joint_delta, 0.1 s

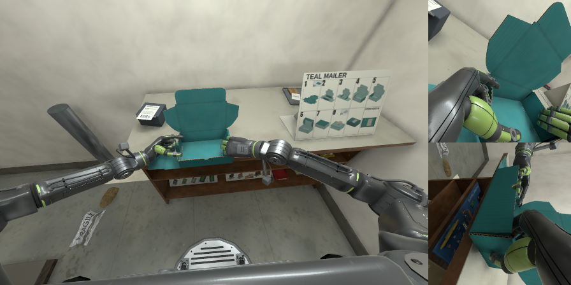R joints 41 52 -61 116 49 -30 -43, 491 -102 857, 72 10 -68, -2 99 12, 11, tips 15 34 125, 21 60 125, 4 60 125, -13 60 121, -25 51 106. L joints 57 57 -92 97 47 20 101, 500 112 884, 1 -98 -17, -100 -1 -1, 56, tips 20 1 125, 17 -95 126, 6 -44 73, -10 -40 65, -21 -40 58. Torso joints 385. Base. Head -4 49. Camera 98 -5 1351, 66 -5 -75, -7 -100 0

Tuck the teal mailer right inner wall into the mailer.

R498500499496501503501489t501515496i499491497m500495500r500500500l504494496 L498498498496499501500502t495501500i498499500m500500500r500500500l500500500 B500500500
